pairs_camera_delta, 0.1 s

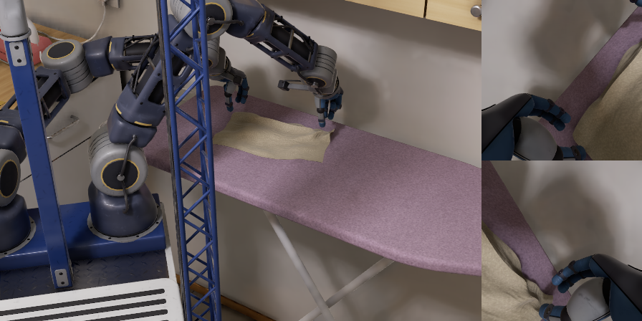R 200 -100 1905, 3 84 55, 38 -52 77, 26, tips 13 20 104, 20 59 105, 5 59 105, -8 34 54. L -13 -143 1981, 2 84 55, -53 48 -70, 32, tips 13 -17 105, 20 -62 105, 5 -62 105, -8 -33 56. Camera 1906, -3 -83 -55

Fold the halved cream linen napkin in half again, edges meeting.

R: position x=+4 y=-4 z=+4 grip=+4 thumb thumb_x=+0 thumb_y=-3 thumb_z=+0 index index_x=+0 index_y=+3 index_z=+0 middle middle_x=+0 middle_y=+2 middle_z=+0 ring ring_x=+0 ring_y=+0 ring_z=+0 | L: position x=+6 y=-7 z=+5 rotation rx=+0.0 ry=+0.3 rz=+0.1 grip=+1 thumb thumb_x=+0 thumb_y=+0 thumb_z=+0 index index_x=+0 index_y=+0 index_z=+0 middle middle_x=+0 middle_y=+0 middle_z=+0 ring ring_x=+0 ring_y=+0 ring_z=+0
